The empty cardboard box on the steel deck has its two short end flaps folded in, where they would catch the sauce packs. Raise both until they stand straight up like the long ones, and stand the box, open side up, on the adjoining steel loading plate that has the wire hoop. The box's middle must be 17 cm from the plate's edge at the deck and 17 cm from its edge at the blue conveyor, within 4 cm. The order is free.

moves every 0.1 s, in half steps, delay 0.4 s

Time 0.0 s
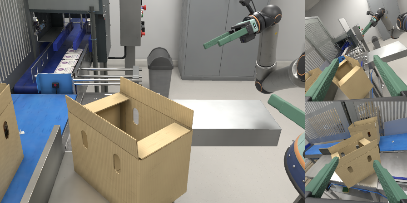C527 R548573486415531456469539587080e614623528 L560563366477509597591538518080e600622296

hold
R490502501
R476504507498498499500
R450508511496494498500
R421512516495492497500
R401518509496488495500
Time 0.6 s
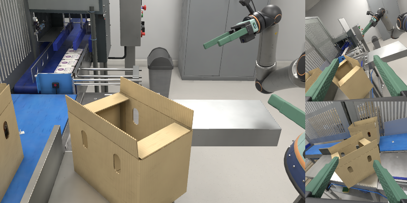C527 R547573486415531456469539587080e614623528 L560563366477509597591538518080e600622296

R395524495499488493500
R401528482506488494500
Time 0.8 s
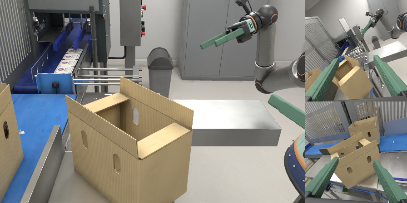C527 R544574487416531455468540586080e614623528 L560563366477509597591538518080e600622296

R413530472510486494500
R420528467513486493500e450456507
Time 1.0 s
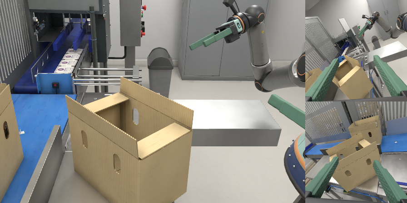C527 R534575488418531451466542584080e613622529 L560563366477509597591538518080e600622296

R427526462515488494500e425476486
R430526452517488494500e414486473
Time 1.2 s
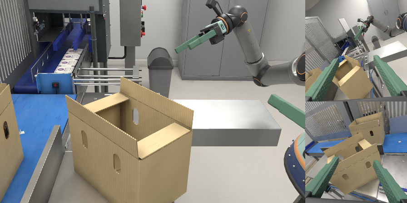C527 R523578487422534448463543583080e611617531 L560563366477509597591538518080e600622296

R432528446522486494500e413480468
R429528438531484494500
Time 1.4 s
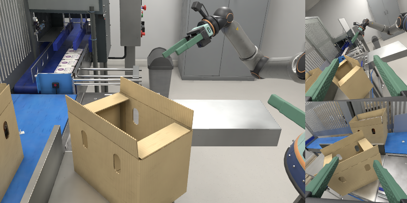C527 R514581484426538445460540582080e608610534 L560563366477509597591538518080e600622296

R433526435535484494500
R439524437537484495500
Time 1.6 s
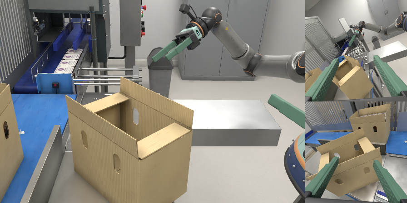C527 R506584480429543444457536583080e600607533 L560563366477509597591538518080e600622296

R449520447538486498500
R456514455538488498500
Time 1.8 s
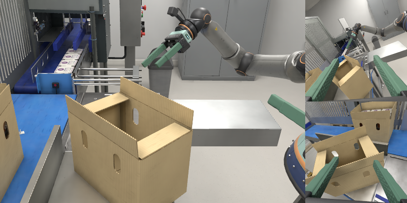C527 R498587474434550444453530583080e590605529 L560563366477509597591538518080e600622296

R460510462539490499500
R463508468538492501500
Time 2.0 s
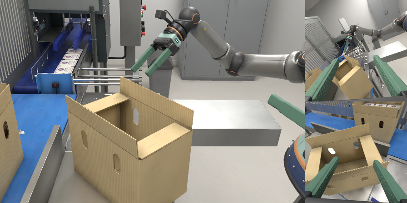C527 R491590467438559448449520583080e579603523 L560563366477509597591538518080e600622296

R467504477538492501500
R471500486538494501500
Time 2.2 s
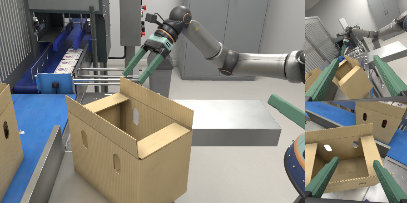C527 R486592461442566453444509583080e571600516 L560563366477509597591538518080e600622296

R473494492540496502500
R474490497539496503500
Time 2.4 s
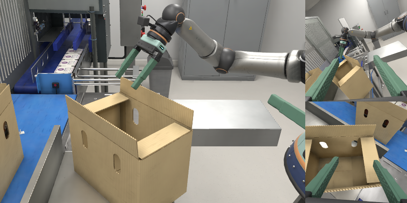C527 R482593457444573462441497581080e565595510 L560563366477509597591538518080e600622296

R477488501537498502500
R479488505537498502500
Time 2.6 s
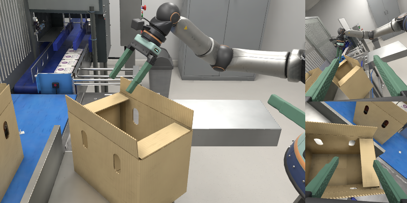C527 R478594455445578471439486578080e561591505 L560563366477509597591538518080e600622296

R482488504530498503500
R489492503521500503500
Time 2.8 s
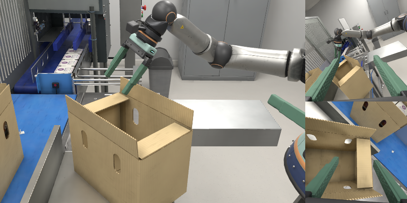C527 R475593455444581482438474574080e558587500 L560563366477509597591538518080e600622296

R494494503513500501500
hold
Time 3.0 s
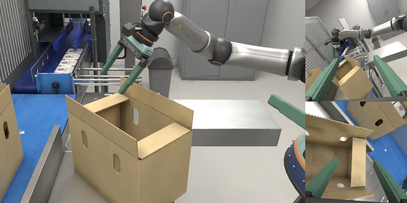C527 R473592455444582493438463569080e556582495 L560563366477509597591538518080e600622296

hold
hold
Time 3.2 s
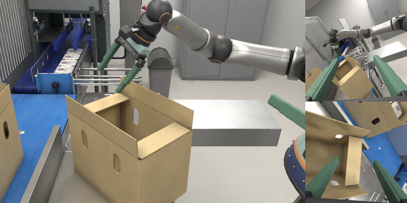C527 R471591455443582501438456564080e554579492 L560563366477509597591538518080e600622296

hold
R496518500
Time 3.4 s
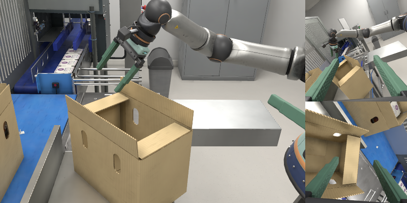C527 R471590456443582505438453562080e554578490 L560563366477509597591538518080e600622296

R487538502
R478564506
R474582511
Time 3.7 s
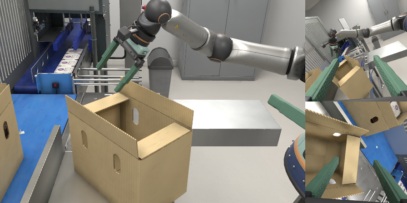C527 R471590456443582505438453562080e554578490 L560563366477509597591538518080e600622296

R471586516
R470576522500502500500
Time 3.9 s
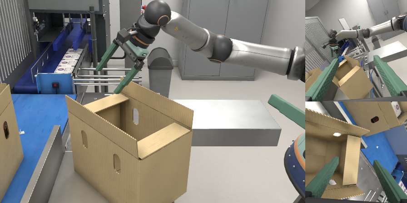C527 R470593456443582505438453562080e554578490 L560563366477509597591538518080e600622296

R469564526503502499500
R471548527
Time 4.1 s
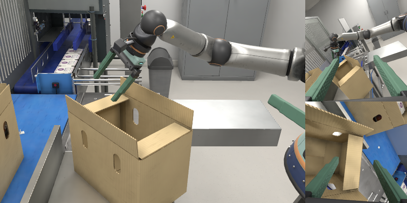C527 R467600456443582505438453563080e554581490 L560563366477509597591538518080e600622296

R476508523
R484466516
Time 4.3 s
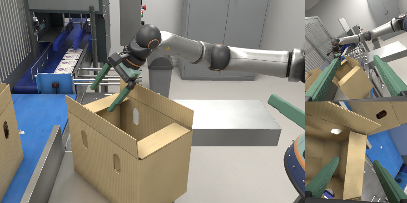C527 R464609458443582505438453563080e554586491 L560563366477509597591538518080e600622296

R487440511497500501500
R488440514493498501500
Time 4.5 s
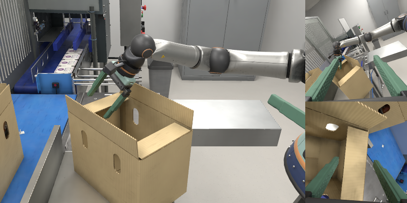C527 R460616461444582507438453563080e554588490 L560563366477509597591538518080e600622296

R482446520490496501500
R478454524486494504500
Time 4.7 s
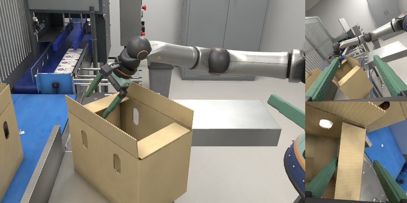C527 R458615464444582506438453563080e554588489 L560563366477509597591538518080e600622296

R476464523484492507500
R477474526484492509500
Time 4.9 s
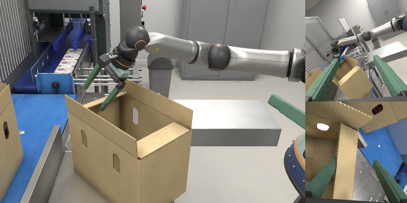C527 R457609465443582505438454563080e553584488 L560563366477509597591538518080e600622296

R479488521486494508500
R485498515491496509500
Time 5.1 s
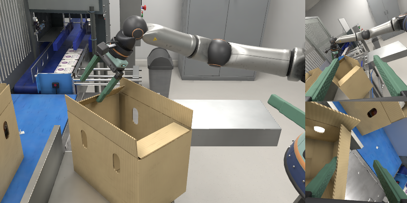C527 R455603467443582500437456564080e553581487 L560563366477509597591538518080e600622296

hold
R498502504499498502500
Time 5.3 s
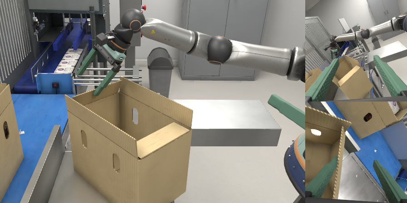C527 R452600470441580493436458565080e553578487 L560563366477509597591538518080e600622296

hold
hold
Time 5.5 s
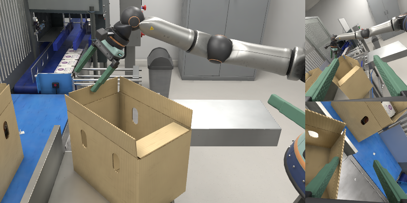C527 R450599472438578488436459565080e553578488 L560563366477509597591538518080e600622296

R512500486496500495500
R525500471491500491500
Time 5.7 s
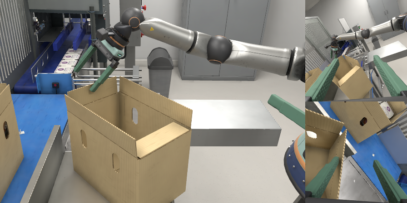C527 R450599472437577487436459565080e553579489 L560563366477509597591538518080e600622296

R547496448484500484500
R564496430478500478500
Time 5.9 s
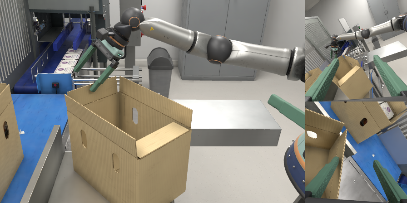C527 R450599472437577487436459565080e553579489 L560563366477509597591538518080e600622296

R571502421475500475500e500520500 Le499500502
R570508422475500470500
